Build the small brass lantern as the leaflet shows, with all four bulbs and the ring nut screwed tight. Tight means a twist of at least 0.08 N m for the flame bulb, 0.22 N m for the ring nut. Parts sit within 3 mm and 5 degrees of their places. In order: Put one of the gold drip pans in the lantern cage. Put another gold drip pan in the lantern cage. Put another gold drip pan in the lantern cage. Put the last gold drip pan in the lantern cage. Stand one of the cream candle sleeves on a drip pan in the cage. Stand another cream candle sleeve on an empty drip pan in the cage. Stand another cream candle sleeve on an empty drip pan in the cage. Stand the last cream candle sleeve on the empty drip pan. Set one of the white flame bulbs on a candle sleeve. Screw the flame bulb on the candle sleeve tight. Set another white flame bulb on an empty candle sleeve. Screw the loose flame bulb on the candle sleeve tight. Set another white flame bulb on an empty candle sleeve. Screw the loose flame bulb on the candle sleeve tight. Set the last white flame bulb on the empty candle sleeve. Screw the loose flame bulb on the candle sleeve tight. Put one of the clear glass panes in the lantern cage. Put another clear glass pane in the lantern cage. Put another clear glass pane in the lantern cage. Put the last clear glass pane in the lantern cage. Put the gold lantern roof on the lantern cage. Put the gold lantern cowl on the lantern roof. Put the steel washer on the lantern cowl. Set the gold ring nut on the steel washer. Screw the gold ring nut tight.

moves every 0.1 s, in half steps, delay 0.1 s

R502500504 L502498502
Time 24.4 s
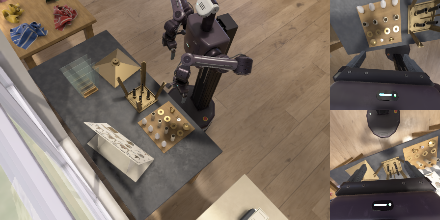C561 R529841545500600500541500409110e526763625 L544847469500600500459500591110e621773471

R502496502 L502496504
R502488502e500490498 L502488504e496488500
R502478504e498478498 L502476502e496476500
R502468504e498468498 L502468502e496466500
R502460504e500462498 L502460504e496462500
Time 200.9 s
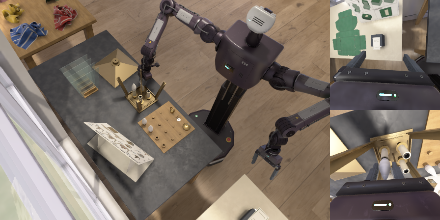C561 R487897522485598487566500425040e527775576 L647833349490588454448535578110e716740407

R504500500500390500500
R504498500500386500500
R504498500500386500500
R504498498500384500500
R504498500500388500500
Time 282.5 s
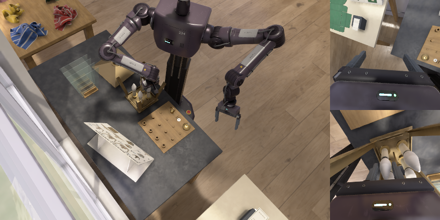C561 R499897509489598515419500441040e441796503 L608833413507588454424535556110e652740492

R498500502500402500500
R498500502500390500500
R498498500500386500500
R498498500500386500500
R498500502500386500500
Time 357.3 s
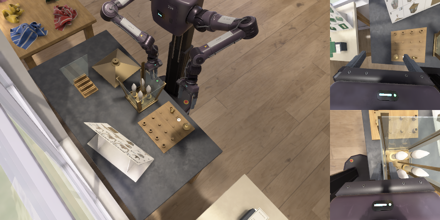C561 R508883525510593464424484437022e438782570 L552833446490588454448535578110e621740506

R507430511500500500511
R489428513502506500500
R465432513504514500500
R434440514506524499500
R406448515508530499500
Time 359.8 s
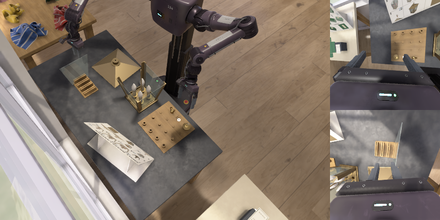C561 R376859544496598480429512569033e414770621 L552833447490588454448535578110e621740506

R450546513498520500500
R477546506498510502500
R496536504
R502522502500500500500
R504510502
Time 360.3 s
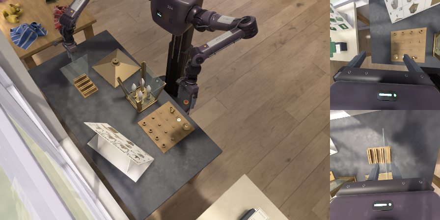C561 R368869546495598480436512576033e414776617 L552833447490588454448535578110e621740506

R504502502
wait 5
R504498502
hold
hold
R502516500505500507500
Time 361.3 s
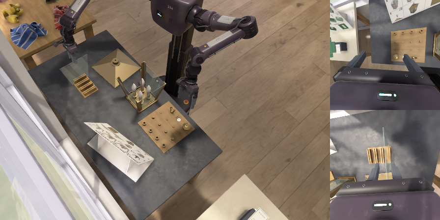C561 R369870546495598480436512576033e414776617 L552833447490588454448535578110e621740506

R504536498511502511500
R506546497513502509500
R504550496511500509500
R502550498505500507500
R504544502
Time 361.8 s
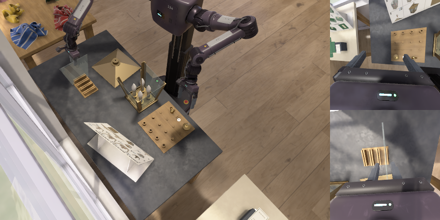C561 R369881544487599489436500576033e415781609 L552833446490588454448535578110e621740506

R502532504
R502520504500500500467
R502510504
hold
R502500502
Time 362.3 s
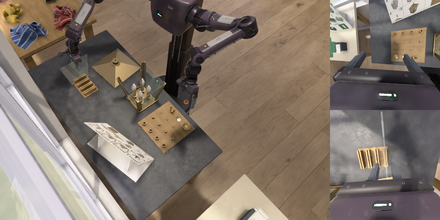C561 R369888545487599489436500577020e416784608 L552833447490588454448535578110e621740506

hold
hold
hold
hold
R502480502
R502460502
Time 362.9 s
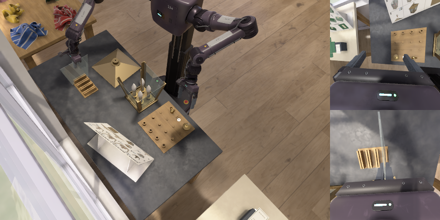C561 R369887545487599489436500577003e416784608 L552833446490588454448535578110e621740506

R502444502
R506436503e497466508
R514428499500504500500e497460506
R526426497500506502500
R557430490500508500500
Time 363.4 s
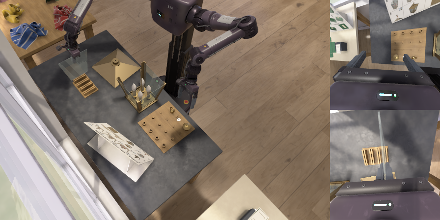C561 R372870544486598489438499578003e414774613 L552833447490588454448535578110e621740506

R586438482502508500500
R604450480502508500500
R612460483
R614468487500504498500
R615474491500504498500e503488486
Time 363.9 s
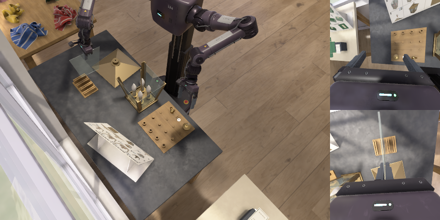C561 R400857539485598491443499582003e414769617 L552833446490588454448535578110e621740506

R617478494500504498500e506478477
R617480498500504500500e509470469
R617482500500506500500e512464463
R618484502498506498500e517464455
R619490500498504498500e521462448
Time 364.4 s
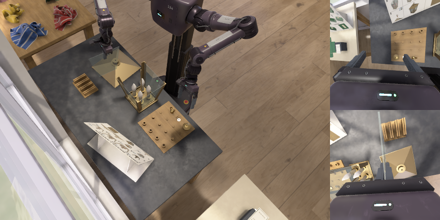C561 R432852538485598491447499585003e417760609 L552833446490588454448535578110e621740506

R617494498498502498500e524472438
R615502491498500498500e525492430
R612516481494494495500e525508430
R596534469493486493500
R574546461491480493500
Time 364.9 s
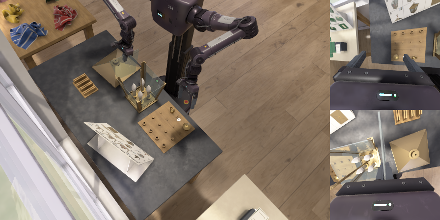C561 R463856533488598487444504583003e424759591 L552833446490588454448535578110e621740506

R543554470491482493500e507550469
R518558486491490493500
R502556498492496495500
R495552506494498497500
R495550508496500496500
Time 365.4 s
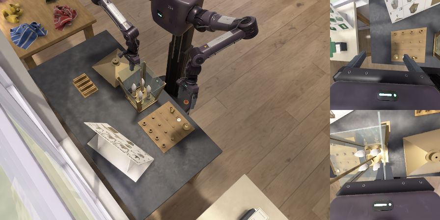C561 R469872528494598479437513576003e424771587 L552833446490588454448535578110e621740506

R497548508496500496500
R497536506496500498500
R497520506
R500508504
R500500504498500500500
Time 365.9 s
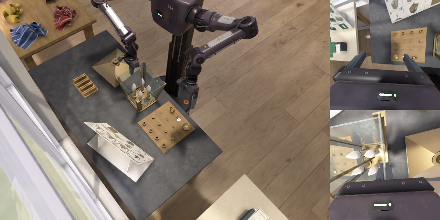C561 R469881529496597477437515576003e423777589 L552833446490588454448535578110e621740506

hold
hold
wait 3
R500498502
hold
hold
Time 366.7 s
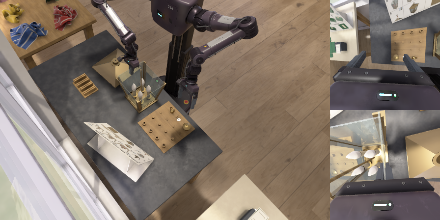C561 R468881529496597477437516576003e423777589 L552833446490588454448535578110e621740506

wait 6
R500498504
R500502504
R500504504
R500506504
R502508502
R502508502
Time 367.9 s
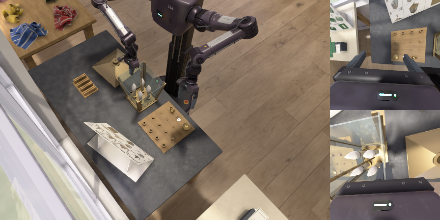C561 R468883529496597477437516576003e423778589 L552833446490588454448535578110e621740506

R500508504
R500508504
R500508504
R500508504
R500506504
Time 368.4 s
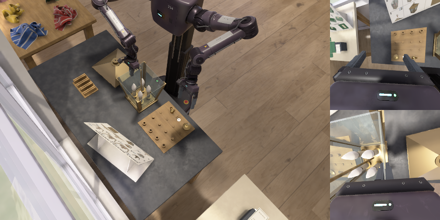C561 R469886529497597476437516576003e423780589 L552833446490588454448535578110e621740506

R500506502
R500508502
R500508504
R500496504
hold
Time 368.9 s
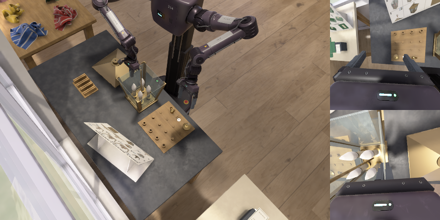C561 R469888529497597476437517576003e423781588 L552833446490588454448535578110e621740506

hold
R500498504
hold
hold
R499498506500500500519
hold
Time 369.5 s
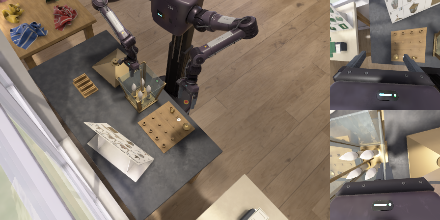C561 R469888529497597476437516576003e423781589 L552833446490588454448535578110e621740506

hold
hold
hold
hold
R500496502
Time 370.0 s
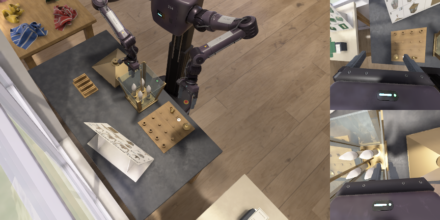C561 R468888529497597476437516576022e423781588 L552833446490588454448535578110e621740506

R497480506
R495462508
R495446510
R492438515502500500540
R486442523502500500540
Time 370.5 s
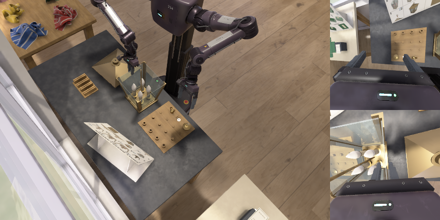C561 R467876531497597477437516576022e421775592 L552833446490588454448535578110e621740506

R479452534504502500540
R462468557508506499540e483474549
R446486579512508497540e479482568
R437508590514508497529e478498580
R437526592514508497500e482508583
